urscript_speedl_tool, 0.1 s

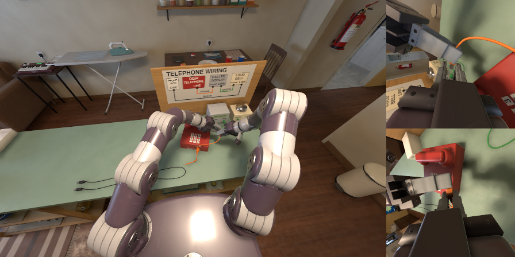R 163 626 484, -58 77 27, 81 58 11, 14. L 153 626 524, 81 58 11, -57 82 -8, 22. Base. Camera 777, 0 77 64, 100 0 0

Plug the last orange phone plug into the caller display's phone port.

speedl(in_tool([0.000, 0.000, 0.000, 0.00, 0.00, 0.00]), a=5) # right
rq_move(255) # right
speedl(in_tool([-0.008, -0.001, -0.049, 0.00, 0.00, 0.00]), a=5) # left
rq_move(196) # left
set_base([0.000, 0.000, 0.00])
